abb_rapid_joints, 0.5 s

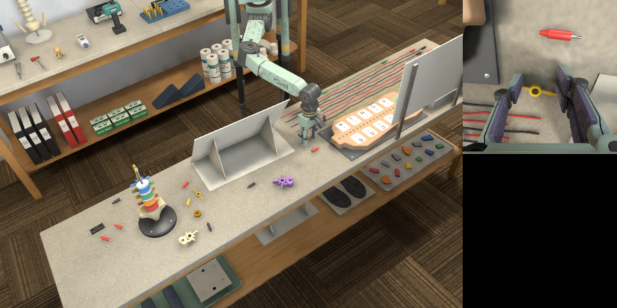R joints 18 96 -101 64 -80 82 11, 856 154 779, 0 1 -100, 57 -82 0, 49. Torso joints 617. Base. Camera 2150 -85 2039, -70 -6 -71, 2 99 -11
MoveAbsJ [17.8,95.5,-100.7,64.2,-80.2,82.5,10.6], vmax, fine, tool0;
g_MoveTo 49.0;
Set_torso [616.9];
Set_base [0.0,0.0,0.0];

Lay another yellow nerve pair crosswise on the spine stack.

MoveAbsJ [21.9,96.3,-100.4,70.9,-80.4,82.0,7.8], vmax, fine, tool0;
Set_base [0.1,-0.2,0.0];
